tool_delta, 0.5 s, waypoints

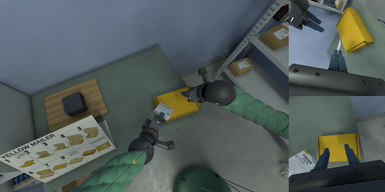R 198 600 279, -22 87 44, 90 1 44, 43. L 61 593 156, 42 54 73, -35 84 -42, 0. Base. Camera 1655, -3 92 39, 100 3 0

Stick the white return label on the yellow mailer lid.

R518506517498484507495 L533497541507476486501 B499500500
